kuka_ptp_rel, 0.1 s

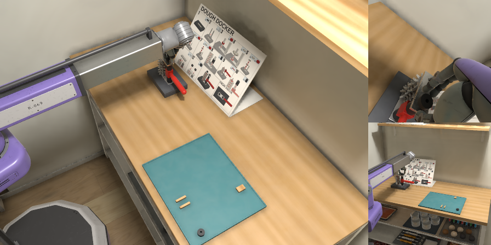R joints 14 93 276 36 -88 -84, 808 -80 162, 0 -1 -100, 35 94 -1, 31, tips 15 24 122, 24 70 123, 7 71 123, -9 31 78, -18 32 70. Torso joints 708. Base. Camera 29 -940 1172, 45 44 -78, 70 -71 0

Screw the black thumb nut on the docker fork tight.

GRIP(19.3)
SET_index({index_x 0.0, index_y -1.4, index_z 0.1})
